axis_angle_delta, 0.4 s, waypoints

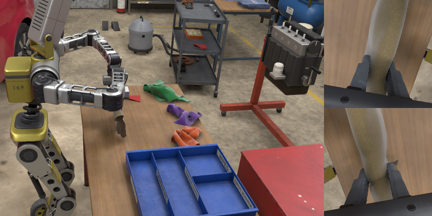R 383 -37 170, -1 14 -99, 100 0 -1, 31. L 384 90 170, 0 -14 -99, -100 1 0, 26. Base. Camera 149 -1706 1130, 24 84 -49, 97 -23 7

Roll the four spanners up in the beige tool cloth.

right position: 0.1 0.1 0.1; rotation: 0.24 -0.30 -0.92 0.8; gripper: 2.6
left position: 0.0 0.0 0.0; rotation: -0.14 0.32 0.94 0.3; gripper: 2.1
base: 0.0 0.0 0.0
